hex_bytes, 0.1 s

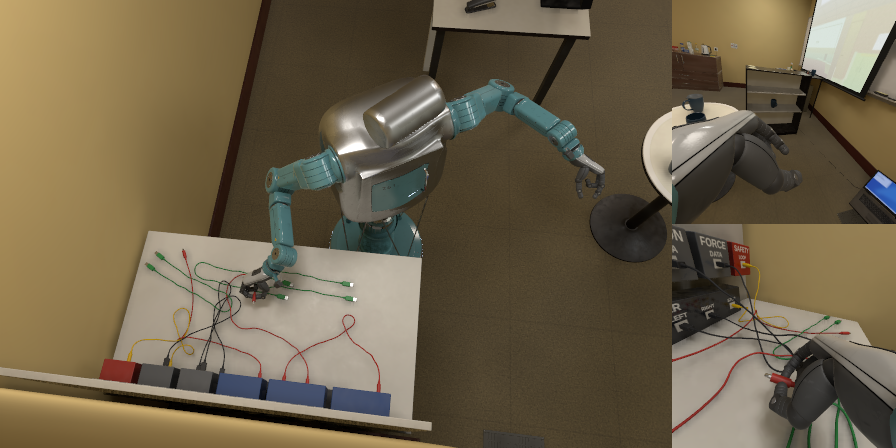R -361 1735 435, -8 83 -54, -99 0 15, 0, tips 18 35 106, 19 56 107, 6 43 65. L 761 1549 725, -2 64 -77, -100 0 3, 17, tips 15 -25 124, 15 -69 125, 6 -43 74. Base. Camera 1781, -4 92 38, 100 4 0

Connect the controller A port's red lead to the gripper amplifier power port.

92A7967B38057E87F9FFF800800800800800800800800800800800800800800800D2D800800800800800800800800800800800800
